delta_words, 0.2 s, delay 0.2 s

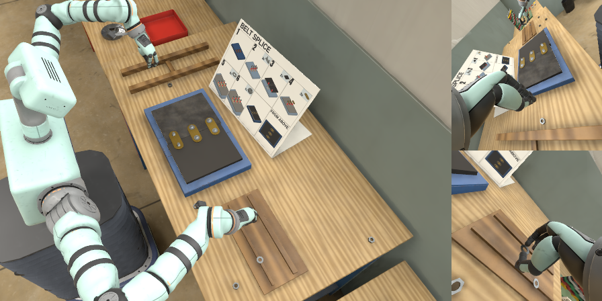R 59 966 383, 8 100 4, 88 -8 46, 7, tips 14 24 90, 15 51 92, 6 37 60. L -276 883 964, -1 100 0, -78 -1 63, 0, tips 11 -40 102, 18 -37 104, 3 -41 105. Base. Camera 1887, 0 83 55, 100 0 0

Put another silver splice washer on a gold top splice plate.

R left 39 up 9 away 56 ccw 1 tipright 1 close 1t500500500i500499499m500500500 L right 0t504493497i499504498m501504498
